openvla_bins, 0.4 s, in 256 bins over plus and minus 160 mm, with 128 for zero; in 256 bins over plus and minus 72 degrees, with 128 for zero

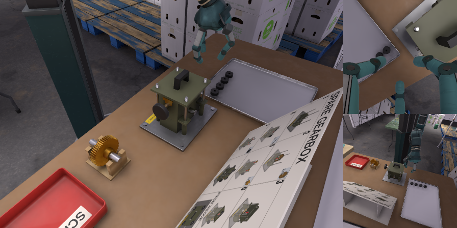R 113 -185 722, 0 71 71, -97 -17 17, 58, tips 0 -38 153, 32 19 152, -32 19 153. Base. Camera 571, 1 -71 -70

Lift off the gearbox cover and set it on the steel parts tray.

95 139 91 127 143 143 100 128 128 128 128 128 128 128 128 128 128 128 128
